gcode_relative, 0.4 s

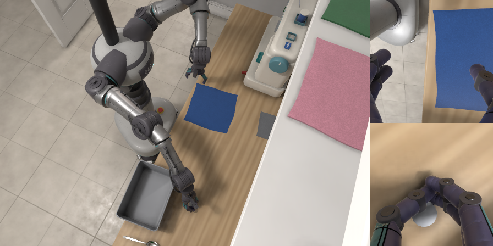R 505 -413 794, 39 -36 -84, -54 -83 11, 0, tips 0 -2 95, 8 1 97, -8 2 96. L 303 72 872, -7 0 -100, 100 0 -7, 64, tips 0 38 96, 8 -38 97, -8 -38 97. Camera 505 -493 1845, -15 34 -93, 91 42 0

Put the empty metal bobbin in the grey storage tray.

T1 G91 G1 X-13.6 Y15.2 Z-0.5 A4.5 B4.7 C-1.3 S0.0
T1 M100 (thumb) 0.0 1.2 -1.1
T1 M100 (middle) 0.0 -1.3 -0.3
